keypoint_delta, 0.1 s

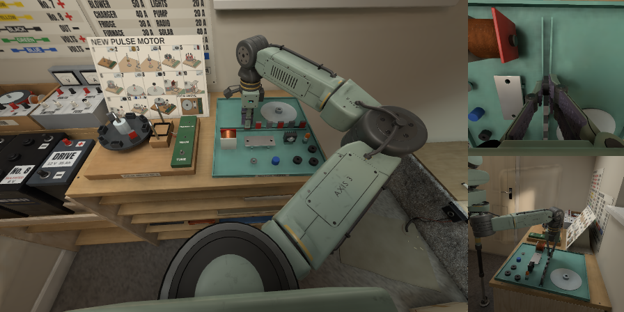R 51 423 501, 0 100 0, -3 0 100, 9. Base. Head -3 52. Camera 469, 0 78 62, 100 0 0

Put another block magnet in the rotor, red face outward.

R500488499500501510500501492 B500500500 E501499
